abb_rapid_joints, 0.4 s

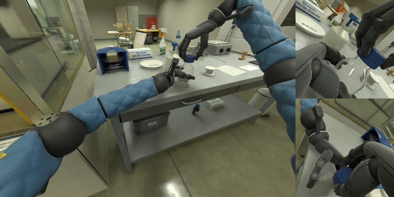R joints 114 51 -55 64 105 -103 -43, 610 -374 150, 3 0 -100, 41 91 1, 36, tips 17 23 123, 26 73 125, 6 78 125, -15 71 121. L joints 100 -22 -85 53 25 -24 140, 618 -371 68, -3 -97 -23, -100 3 0, 84, tips 17 4 124, 28 -96 127, 6 -96 125, -17 -95 121. Torso joints 170. Camera 225 -31 281, 75 -27 -61, -34 -94 0
T_ROB_R: MoveAbsJ [114.1,50.6,-54.5,64.0,105.0,-103.4,-42.8], vmax, fine, tool0;
T_ROB_R: g_MoveTo 36.3;
T_ROB_R: Set_thumb [17.4,22.9,123.3];
T_ROB_R: Set_index [25.9,73.2,124.5];
T_ROB_R: Set_middle [5.6,78.0,124.7];
T_ROB_R: Set_ring [-14.7,70.6,121.1];
T_ROB_L: MoveAbsJ [100.3,-21.7,-84.5,53.0,25.2,-24.2,139.9], vmax, fine, tool0;
T_ROB_L: g_MoveTo 83.6;
T_ROB_L: Set_thumb [17.0,4.0,124.0];
T_ROB_L: Set_index [28.0,-95.7,126.6];
T_ROB_L: Set_middle [5.6,-96.4,124.7];
T_ROB_L: Set_ring [-16.9,-94.6,120.9];
Set_torso [169.8];

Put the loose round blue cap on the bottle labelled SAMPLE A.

T_ROB_R: MoveAbsJ [114.5,49.3,-55.0,61.3,105.0,-105.0,-43.0], vmax, fine, tool0;
T_ROB_R: g_MoveTo 21.4;
T_ROB_R: Set_thumb [19.0,40.7,119.3];
T_ROB_R: Set_index [24.9,63.2,122.5];
T_ROB_R: Set_middle [5.6,68.0,121.7];
T_ROB_R: Set_ring [-14.9,70.8,121.1];
T_ROB_L: MoveAbsJ [100.2,-21.7,-84.5,53.0,25.1,-24.2,139.9], vmax, fine, tool0;
T_ROB_L: g_MoveTo 71.6;
T_ROB_L: Set_thumb [17.1,-7.7,124.7];
T_ROB_L: Set_index [28.5,-95.6,126.3];
T_ROB_L: Set_middle [5.6,-91.5,124.7];
T_ROB_L: Set_ring [-17.2,-93.5,120.9];
